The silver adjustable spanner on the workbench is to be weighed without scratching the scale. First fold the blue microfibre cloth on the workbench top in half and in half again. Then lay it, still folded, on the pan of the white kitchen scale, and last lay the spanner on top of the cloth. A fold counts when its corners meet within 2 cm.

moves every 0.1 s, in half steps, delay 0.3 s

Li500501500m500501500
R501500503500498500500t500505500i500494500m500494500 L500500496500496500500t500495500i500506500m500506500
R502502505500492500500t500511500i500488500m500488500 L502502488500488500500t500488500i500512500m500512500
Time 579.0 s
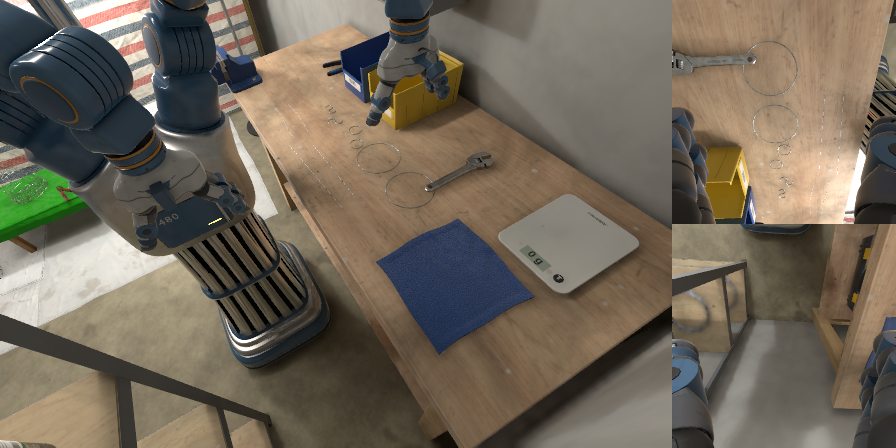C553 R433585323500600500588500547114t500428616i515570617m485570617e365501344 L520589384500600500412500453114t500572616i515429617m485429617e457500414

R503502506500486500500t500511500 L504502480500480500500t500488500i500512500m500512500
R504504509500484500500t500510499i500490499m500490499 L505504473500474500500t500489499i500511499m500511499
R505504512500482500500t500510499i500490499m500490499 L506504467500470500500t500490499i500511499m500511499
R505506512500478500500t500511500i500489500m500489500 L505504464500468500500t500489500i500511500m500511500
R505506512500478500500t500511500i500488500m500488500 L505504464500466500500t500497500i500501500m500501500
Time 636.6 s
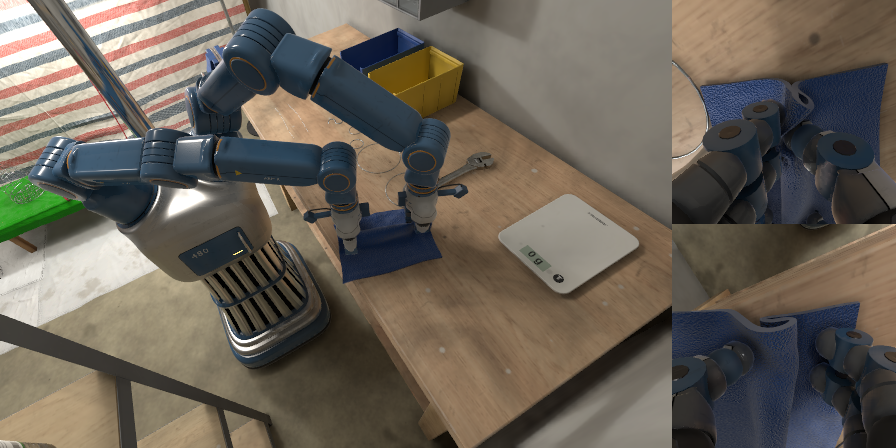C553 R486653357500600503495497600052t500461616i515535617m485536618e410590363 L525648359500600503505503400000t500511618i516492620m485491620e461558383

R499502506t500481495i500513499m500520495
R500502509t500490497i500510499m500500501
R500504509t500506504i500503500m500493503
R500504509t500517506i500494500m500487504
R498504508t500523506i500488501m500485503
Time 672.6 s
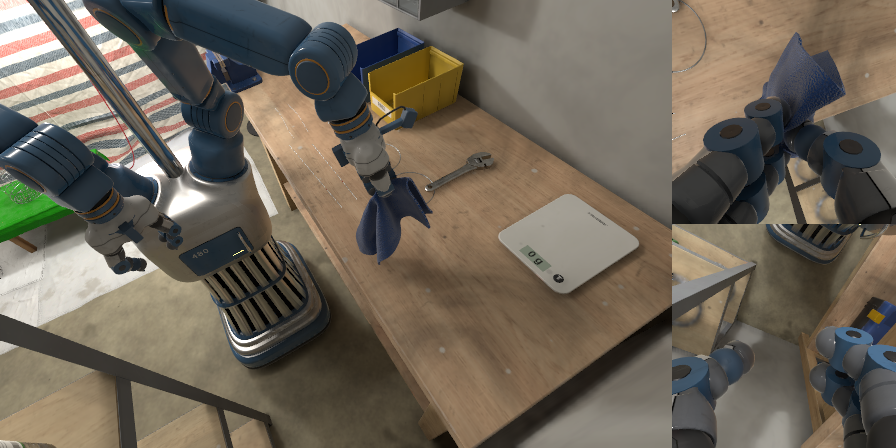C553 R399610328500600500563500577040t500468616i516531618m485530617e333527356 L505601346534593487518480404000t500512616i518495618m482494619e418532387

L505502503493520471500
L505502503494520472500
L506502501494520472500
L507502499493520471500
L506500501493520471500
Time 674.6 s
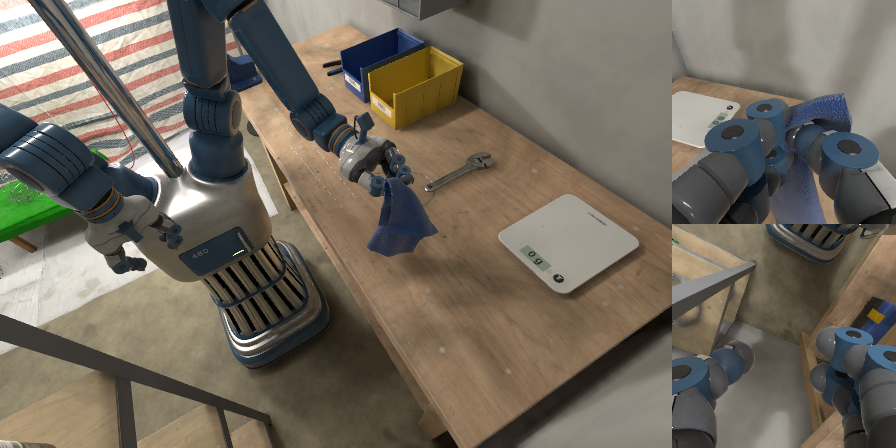C553 R399610328501600500563500577040t500468616i516531618m485530617e333527356 L512604347565517426426493433000t500512617i518495618m481496618e440531407

hold
L500500500498502499500
hold
hold
L500498500
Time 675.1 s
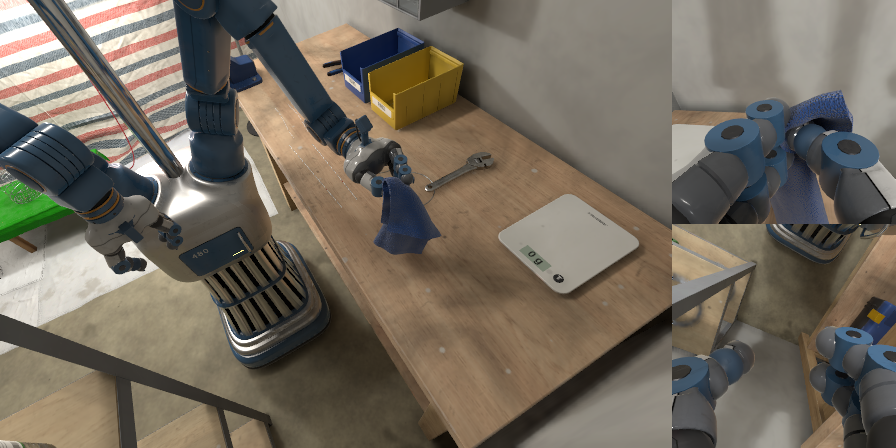C553 R399610328501600500563500577040t500468616i516531618m485530617e333527356 L513604347560508420420500440000t500512617i518495618m481496617e443534402

hold
hold
hold
hold
hold
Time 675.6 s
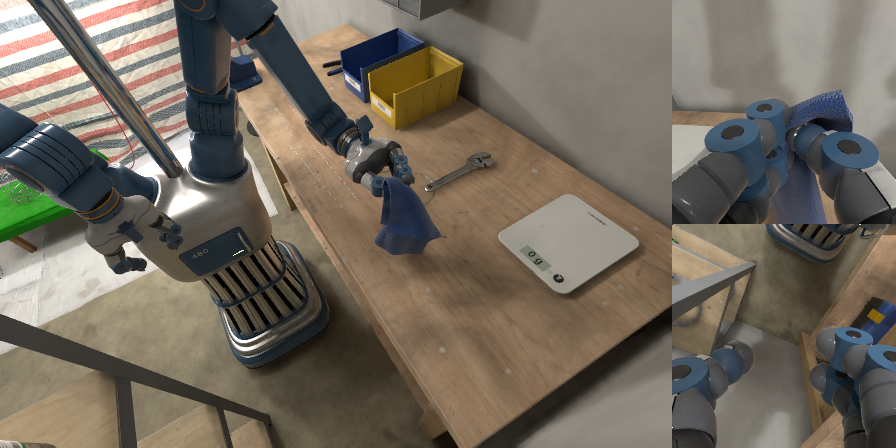C553 R399610328501600500563500577040t500468616i516531618m485530617e333527356 L513604347559507420420500440000t500512617i518495618m481496617e443534402

hold
hold
hold
hold
hold
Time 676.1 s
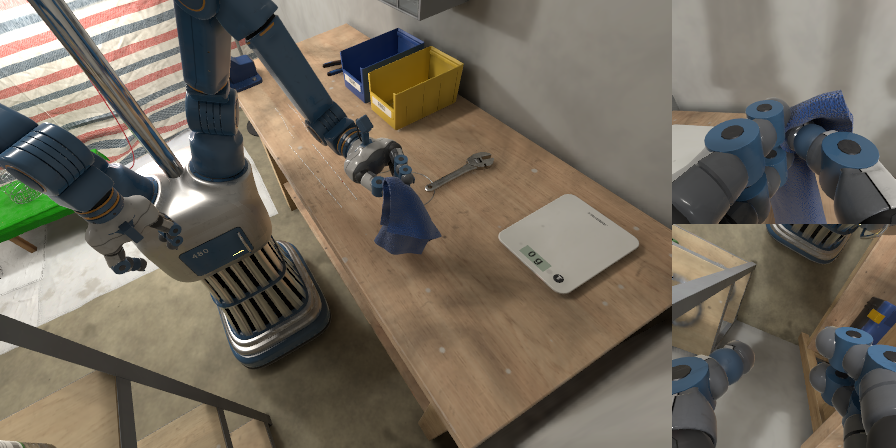C553 R399610328501600500563500577040t500468616i516531618m485530617e333527356 L513604347559507420420500440000t500512617i518495618m481496617e443534402

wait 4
L505500503500492500500
L512502507500482500500e488500485
L518502509500476500500e485500476
L521504511502470501500
L523504512502464501500
L524506515500462500500
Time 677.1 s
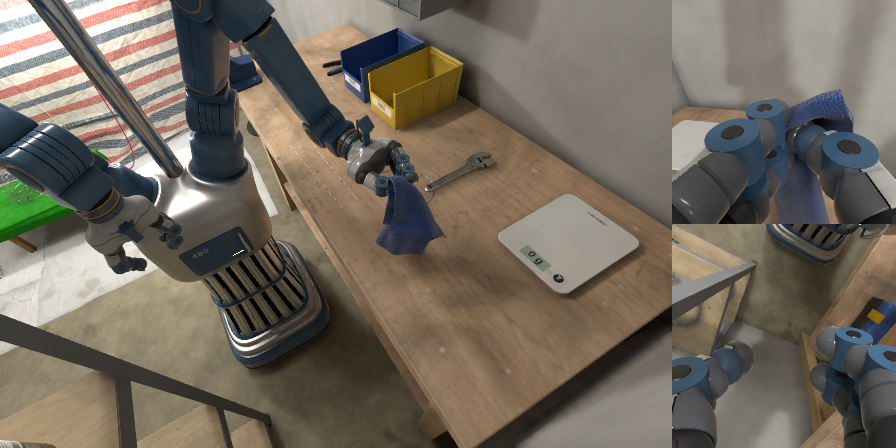C553 R399610328501600500563500577040t500468616i516531618m485530617e333527356 L516605348568508427427500432000t500512617i518495618m481496617e441534400

L525504513500464500500
L525504513501464503500e474512455
L525504513501462503500
L525504513500462500500
L527504514500462500500
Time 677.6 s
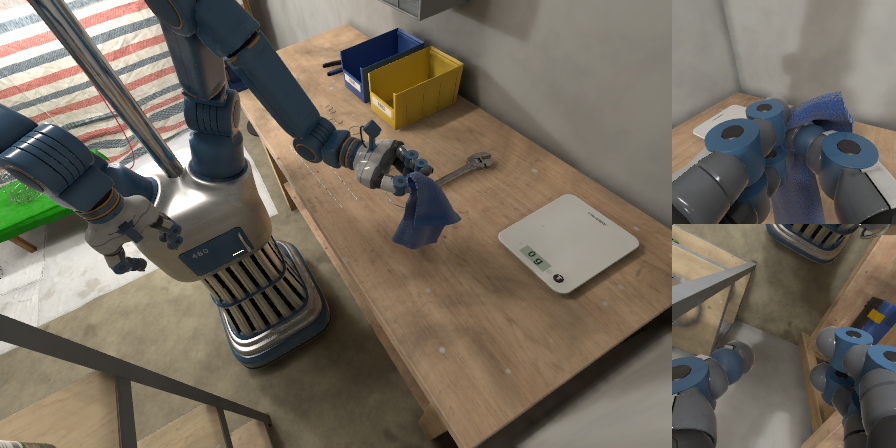C553 R399610328501600500563500577040t500468616i516531618m485530617e333527356 L523606352588509454453500412000t500512617i518495618m481496618e435535390

L527504514502462501500
L527504514501462503500t500483489
L527502514499462502500
L527502514500462500500e477542445
L525504513502464501500
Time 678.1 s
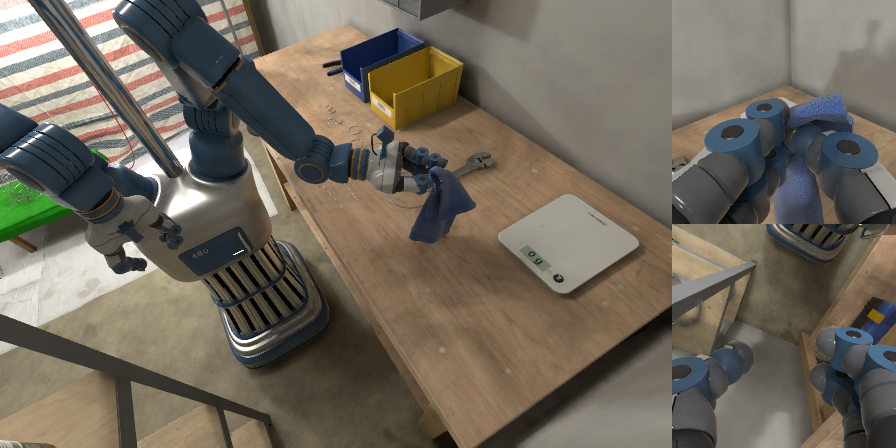C553 R399610328501600500563500577040t500468616i516531618m485530617e333527356 L530607356599511487487500401000t500511617i518495618m481495618e429542377

L524506510502464501500
L519508510501464503500
L506518505500470504500
L493526501498476504500
L480530496498486504500
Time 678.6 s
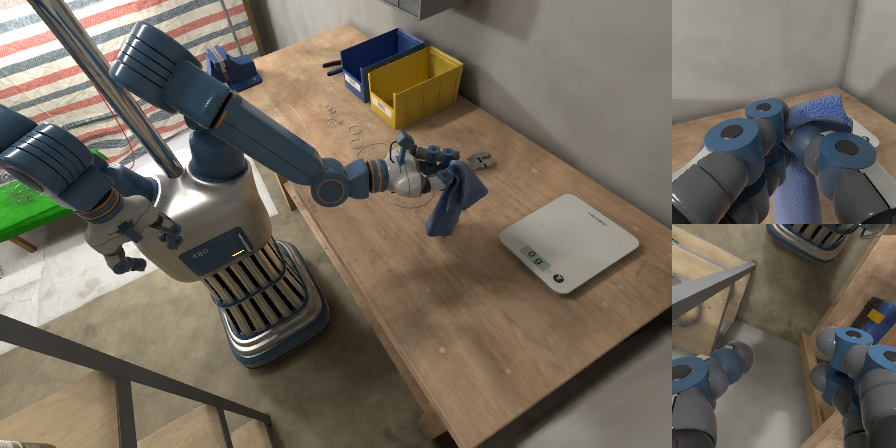C553 R399610328501600500563500577040t500468616i516531618m485530617e333527356 L536609359597512521521500402000t500510617i518494619m481495618e427553364

L471530491
L466528491500500504500
L467528489
L469530490498498504500
L467530489498498504500
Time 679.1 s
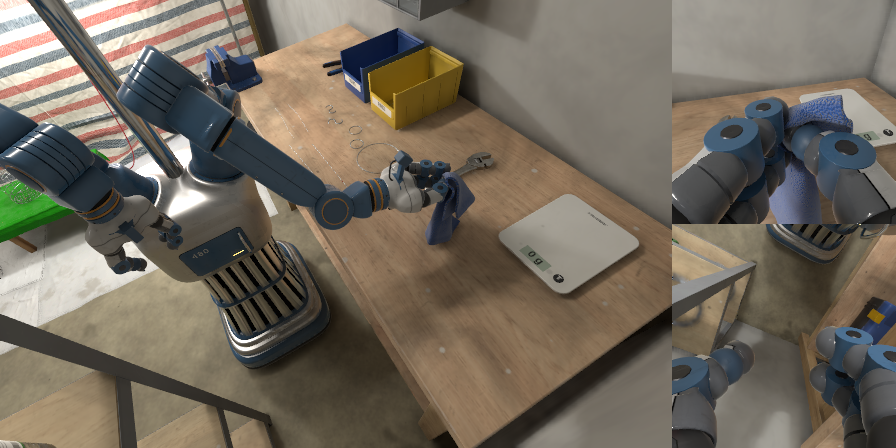C553 R399610328501600500563500577040t500468616i516531618m485530617e333527356 L531617357594515531531501405000t500510617i518494619m481495618e426557361

L467528489498500504500e481510488
L467530489498500504500
L469530490500500504500
L470528489500500504500
L472526490498500504500
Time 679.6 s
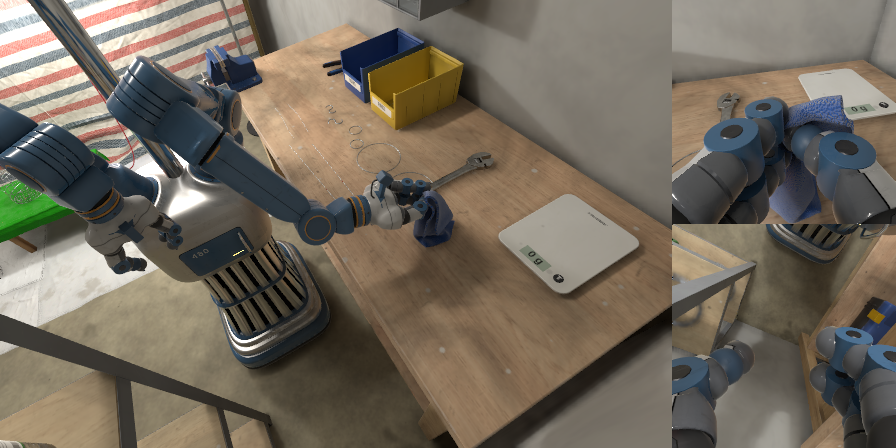C553 R399610328501600500563500577040t500468616i516531618m485530617e333527356 L522625354593519531532500405000t500510617i518494619m481495618e422559358

L475522491498500504500
L484512496
L496504500
hold
hold
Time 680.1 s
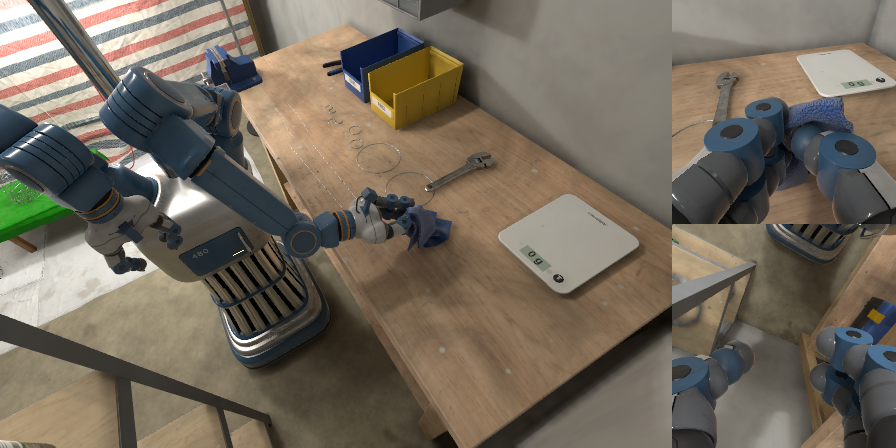C553 R399610328501600500563500577040t500468616i516531618m485530617e333527356 L515631351593522531531501405000t500510617i518494619m481495618e419561356

hold
hold
hold
hold
hold
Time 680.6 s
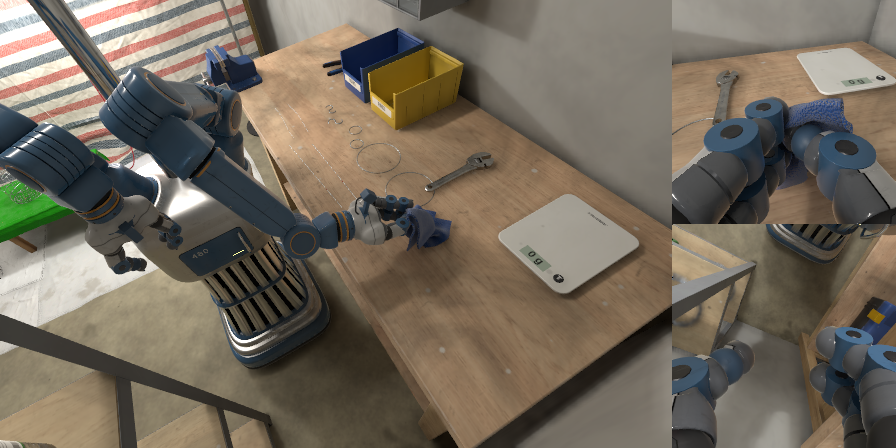C553 R399610328501600500563500577040t500468616i516531618m485530617e333527356 L515631352593522531531501405000t500510617i518494619m481495618e419561356

L487510495498500504500
L475522491497500510500
L471528491495500513500
L470528489495500513500
L470528489495500513500
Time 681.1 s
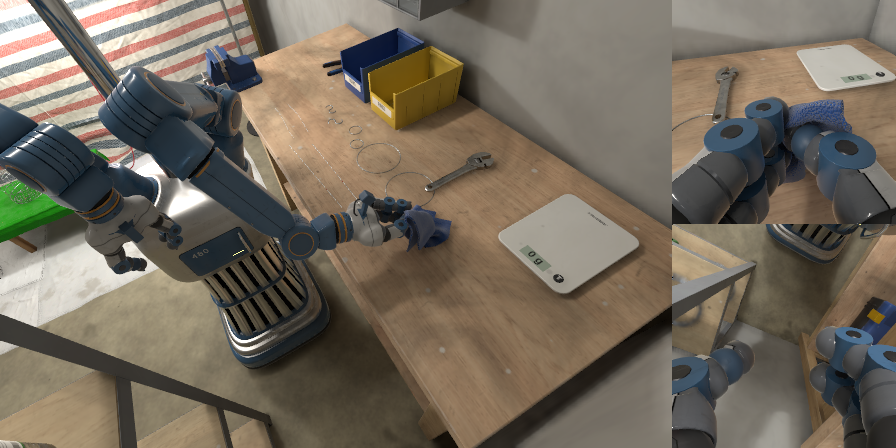C553 R399610328501600500563500577040t500468616i516531618m485530617e333527356 L513634351592525531531501405000t500510617i518494619m481495618e419560357

L470528489495500513500
L469528490495500513500
L472528490495500513500
L473526490496500512500
L477520492497500510500
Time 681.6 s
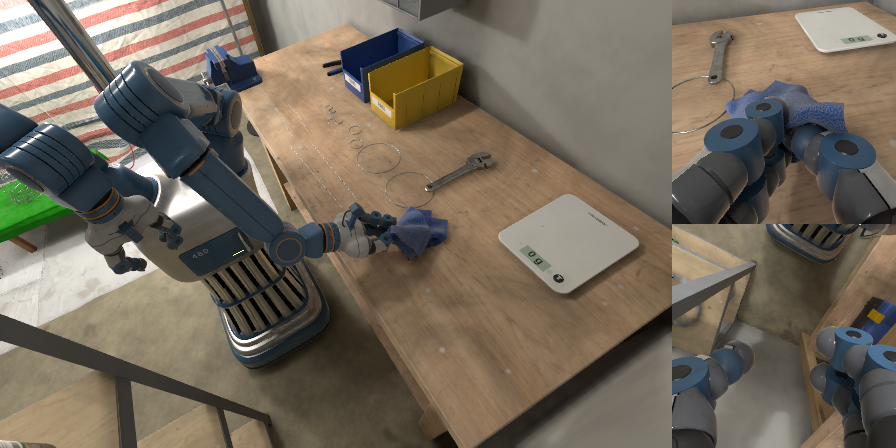C553 R399610328501600500563500577040t500468616i516531618m485530617e333527356 L505642348588538529531500405000t500510617i518494618m481495618e419559358

L486512497498500508500
hold
hold
hold
hold
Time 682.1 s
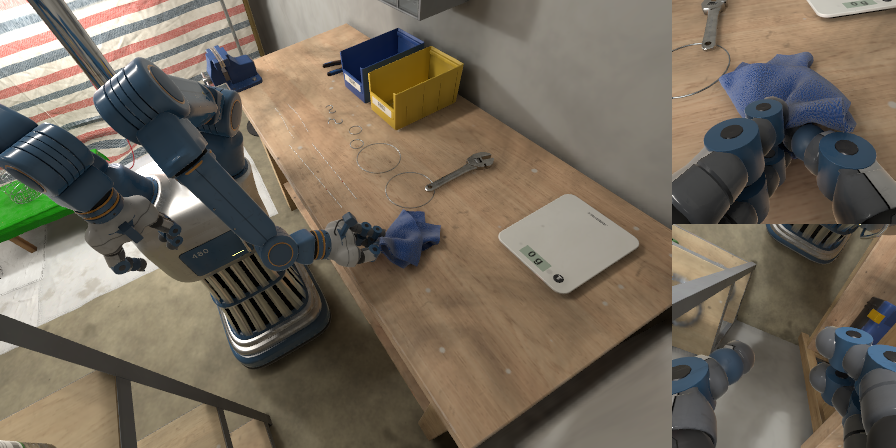C553 R399610328501600500563500577040t500468616i516531618m485530617e333527356 L500646346585545528531500405000t500510617i518494618m481495618e419558358

Lt500488491i497510494m504509494
Lt500502497i497496499m504496499
Lt500513500i497484500m504483500
Lt500516499i497483498m504480499
Lt500516499i497478497m503479499
Lt500509499i499484498m501487499
Lt500504500i500490500m500494500
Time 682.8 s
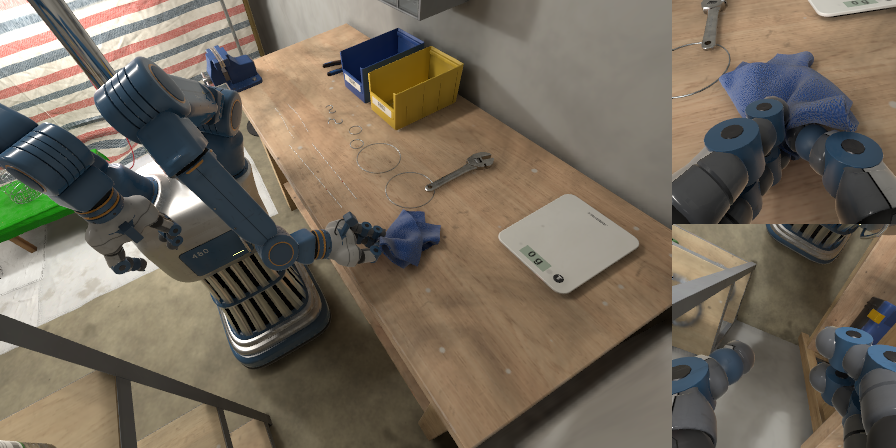C553 R399610328501600500563500577040t500468616i516531618m485530617e333527356 L500646346585545528531500405003t500516616i517491619m483489618e419558358

Li500496501
hold
Lt500499500
hold
hold
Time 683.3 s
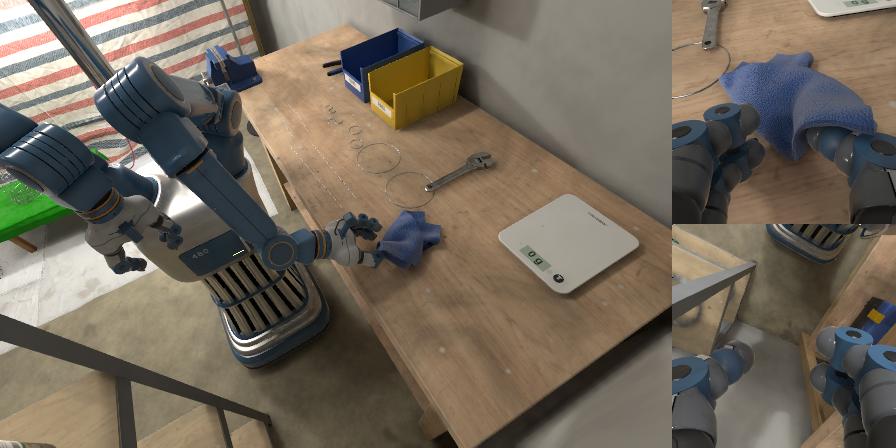C553 R399610328501600500563500577040t500468616i516531618m485530617e333527356 L500646346585545528531500405030t500527616i515474617m485474617e419558358

hold
L483494498
L469488495
L460484495e470488505
L458484494e471486507
L458480494499500502500
L463470494496498507500
L480456496493498517500
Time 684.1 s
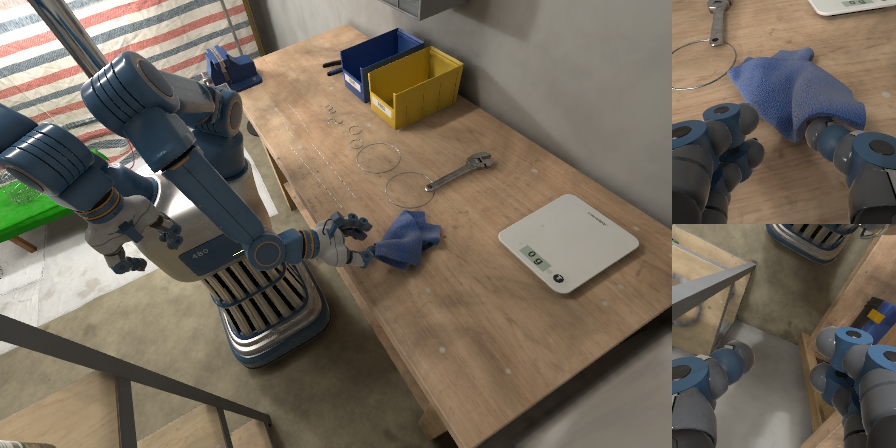C553 R399610328501600500563500577040t500468616i516531618m485530617e333527356 L492643345585545528531500405030t500527616i515474617m485474617e414555360

L499446497490500527500
L512442499490500531500
L518444500489500533500
L526452502489498533500
L531462505488498532500
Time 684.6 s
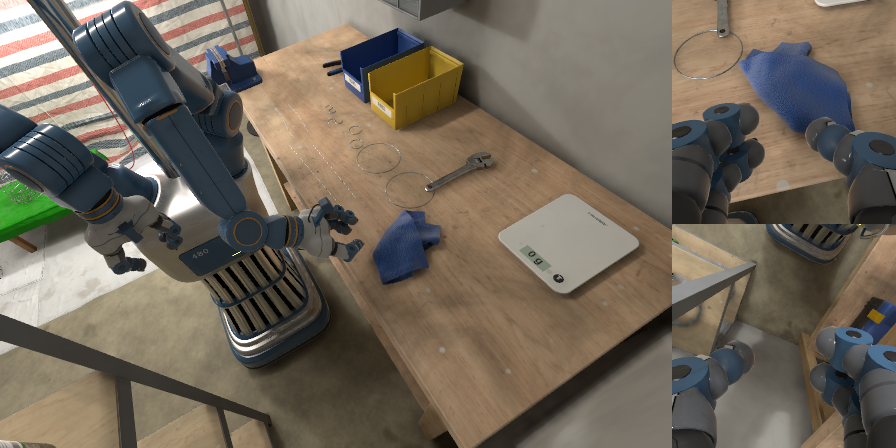C553 R399610328501600500563500577040t500468616i516531618m485530617e333527356 L488631343575561525531500405030t500527616i515474617m485474617e420541375

L538472509488498532500
L544480514487496534500
L552490518487496534500
L558498519488496532500
L561502521488496532500
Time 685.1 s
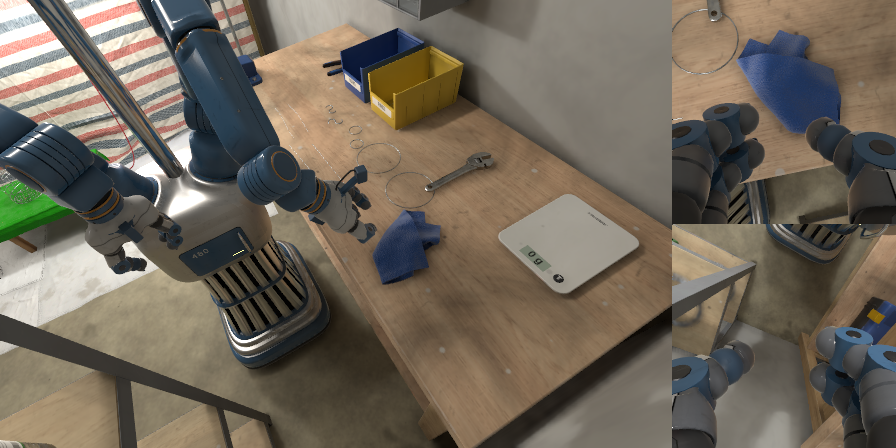C553 R399610328501600500563500577040t500468616i516531618m485530617e333527356 L497622345551584518534499406030t500527616i515474617m485474617e436535392

L560504523488496532500
L559504522486496531500e563528522
L559504522486496531500e569536523
L557504521489496530500e568542518
L549504519490496527500e561546514
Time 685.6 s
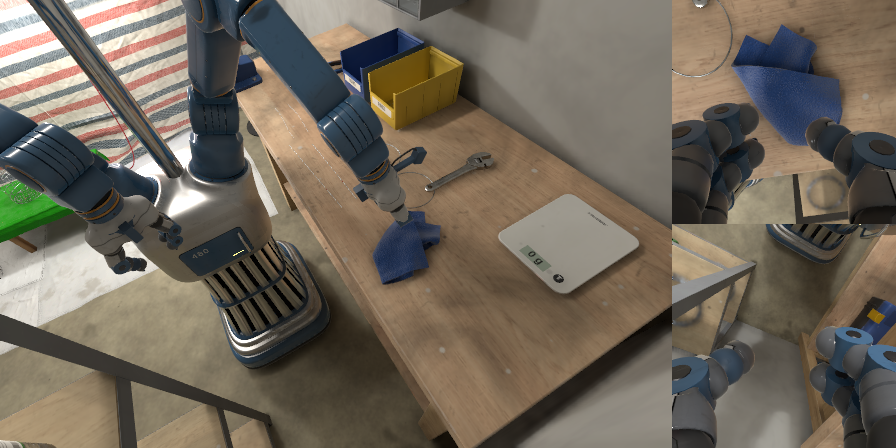C553 R399610328501600500563500577040t500468616i516531618m485530617e333527356 L513622351523597509538499407030t500527616i515474617m485474617e451540398

L537502515492498520500e547540514
L524502510493498514500e535530511
L512500507e520514506
L504500502e507504504
hold
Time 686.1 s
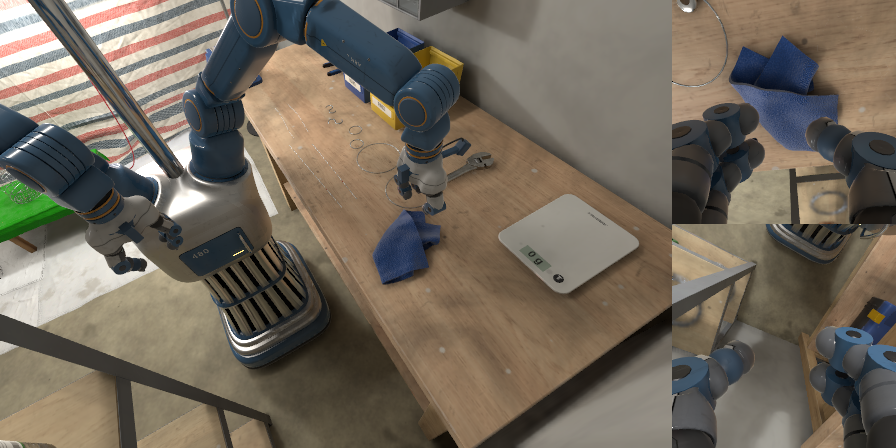C553 R399610328501600500563500577040t500468616i516531618m485530617e333527356 L525623355501600500541500409030t500527616i515474617m485474617e466551402

hold
L498502504500508500500t500503500i500497500m500497500
L495506504500516500500t500509500i500492500m500491500e509502514
L495510504499524502500t500514500i500486500m500486500
L495514506497530501500t500513500m500487500e513506523
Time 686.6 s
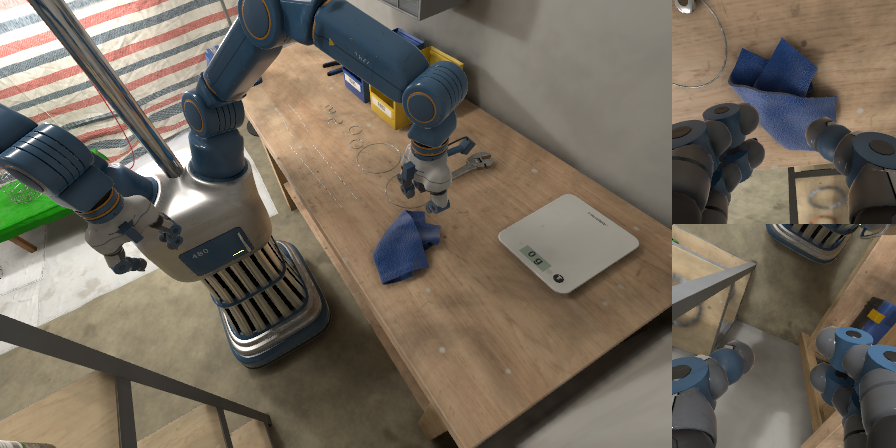C553 R399610328501600500563500577040t500468616i516531618m485530617e333527356 L526623356500600500539500408030t500527616i515474617m485474617e467551403

L493516505497534501500i500491500e513506527
L494514508497536501500m500495500e512506524
L495514506497538501500e511506522
L495516506497536501500e513508523
L493516505497536501500e513508523
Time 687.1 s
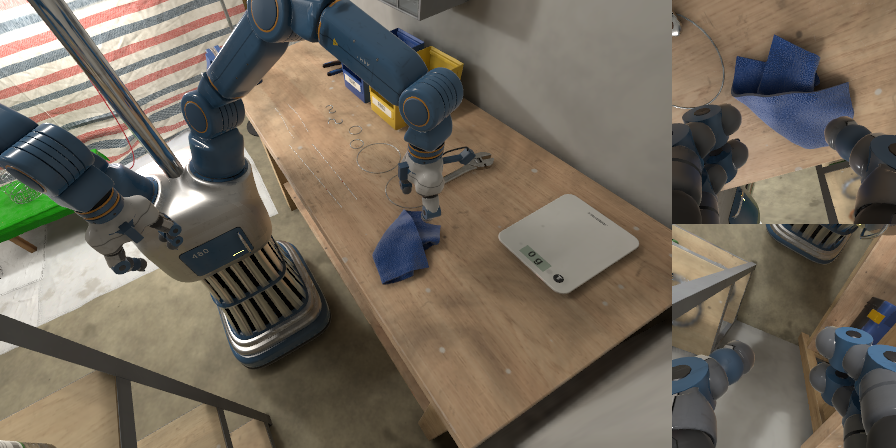C553 R399610328501600500563500577040t500468616i516531618m485530617e333527356 L524627357499600498511498401058t500541616i515461617m485461617e470553409

L492516507497536501500e511508522
L492516507498536499500e509508518
L495516506498536499500e507506513
L495514506497536501500
L493514505497536501500
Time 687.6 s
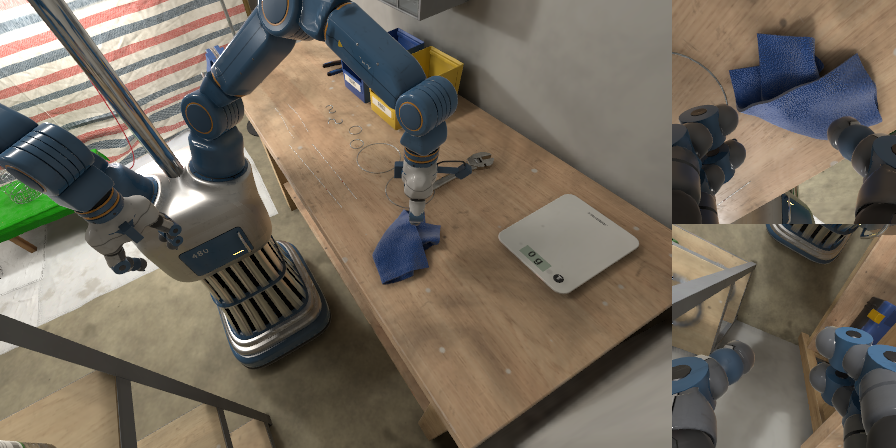C553 R399611328500600500563500577040t500468616i516531618m485530617e333527356 L522632359498600497477496403059t500542616i515460617m485460617e473555415

L492516507497536501500
L494516508497536501500
L495516506497536501500
L495516506497536501500
L493522505499534502500
